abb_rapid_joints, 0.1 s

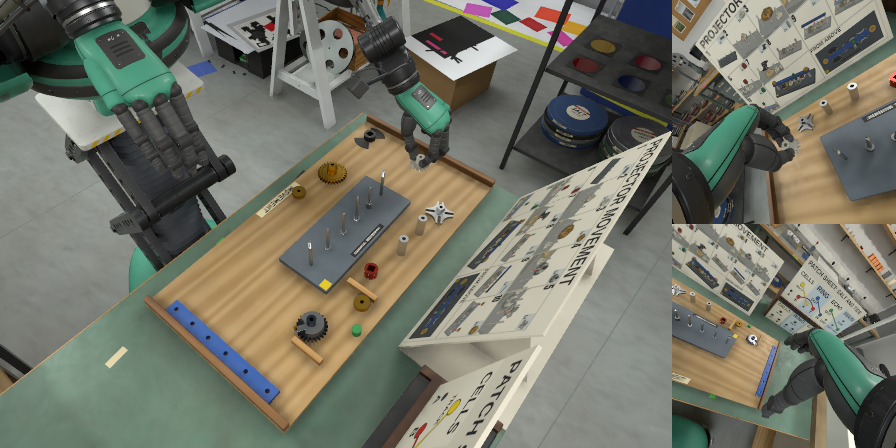R joints 99 44 -58 123 -107 108 -110, 418 -106 325, 0 0 -100, 100 0 0, 96, tips 15 -12 123, 21 106 124, 4 106 125, -13 107 122, -28 104 102. L joints 50 63 -44 112 43 -74 51, 540 292 102, 4 1 -100, -98 -17 -4, 7, tips 16 -35 124, 24 -57 125, 6 -57 125, -10 -42 56, -22 -42 51. Torso joints 275. Base. Camera 875 -282 724, -43 44 -79, 71 70 1
T_ROB_R: MoveAbsJ [98.7,44.2,-58.3,123.5,-106.5,108.2,-110.1], vmax, fine, tool0;
T_ROB_R: g_MoveTo 96.0;
T_ROB_R: Set_thumb [14.9,-12.0,123.1];
T_ROB_R: Set_index [21.1,105.6,124.2];
T_ROB_R: Set_middle [3.9,106.2,125.3];
T_ROB_R: Set_ring [-12.5,106.7,121.6];
T_ROB_R: Set_little [-28.2,104.3,102.2];
T_ROB_L: MoveAbsJ [49.9,62.9,-44.2,112.0,43.4,-74.5,50.9], vmax, fine, tool0;
T_ROB_L: g_MoveTo 6.8;
T_ROB_L: Set_thumb [15.5,-35.4,124.3];
T_ROB_L: Set_index [24.0,-57.2,125.2];
T_ROB_L: Set_middle [5.9,-57.3,125.3];
T_ROB_L: Set_ring [-10.1,-41.8,56.2];
T_ROB_L: Set_little [-21.7,-41.7,51.1];
Set_torso [275.1];
Set_base [0.0,0.0,0.0];

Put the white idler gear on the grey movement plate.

T_ROB_R: MoveAbsJ [98.7,44.2,-58.3,123.4,-106.6,108.1,-110.1], vmax, fine, tool0;
T_ROB_L: MoveAbsJ [54.6,57.3,-44.5,114.0,43.3,-82.6,51.5], vmax, fine, tool0;
T_ROB_L: g_MoveTo 0.0;
T_ROB_L: Set_thumb [14.9,-46.3,121.0];
T_ROB_L: Set_index [22.7,-51.8,123.5];
T_ROB_L: Set_middle [5.5,-51.7,123.2];
T_ROB_L: Set_ring [-10.5,-42.1,56.0];
T_ROB_L: Set_little [-21.4,-41.9,50.8];
